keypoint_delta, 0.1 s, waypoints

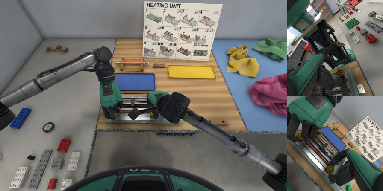R 39 479 256, 0 100 -1, -22 1 98, 38, tips 15 20 124, 24 73 126, 6 73 125, -10 40 66, -21 40 60. L -135 479 259, 0 100 0, -21 0 98, 38, tips 15 -20 124, 24 -73 126, 6 -73 125, -10 -40 66, -21 -39 60. Base. Head 0 52. Camera 1363, 0 82 57, 100 0 0

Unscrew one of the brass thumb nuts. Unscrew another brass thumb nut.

R499505499487501501515499504t500500500i500500500m500500500r500500500l500500500 L499505500514501497487500503t500500500i500500500m500500500r500499500l501501500 B500500500 E500498
